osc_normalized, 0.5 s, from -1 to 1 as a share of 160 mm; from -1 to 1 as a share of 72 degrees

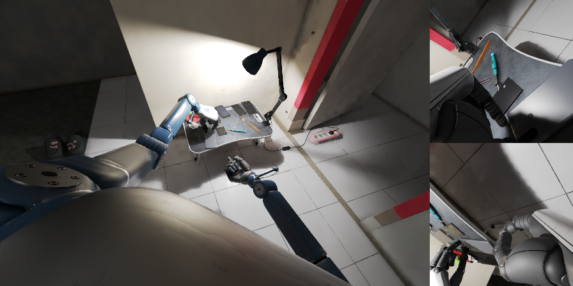R 663 234 346, 43 86 26, 12 23 -97, 0, tips 46 111 134, 41 156 172, 7 57 91, -14 54 83, -31 53 78. L 861 472 268, 16 9 -98, -54 84 -1, 9, tips 21 -44 177, 22 -88 178, 9 -62 106, -14 -57 94, -30 -56 85. Camera 124 39 1114, 57 31 -76, 47 -88 0

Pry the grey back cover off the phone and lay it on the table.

[0.001, -0.002, 0.000, 0.000, 0.000, 0.000, 1.00, 0.000, 0.000, 0.000, 0.000, 0.000, 0.000, 0.000, 0.000, 0.000, 0.000, 0.000, 0.000, 0.000, 0.000, 0.000, -0.144, -0.048, 0.000, 0.000, 0.003, 0.062, 0.86, 0.000, 0.000, 0.000, 0.000, 0.000, 0.000, 0.000, 0.000, 0.000, 0.000, 0.000, 0.000, 0.000, 0.000, 0.000]
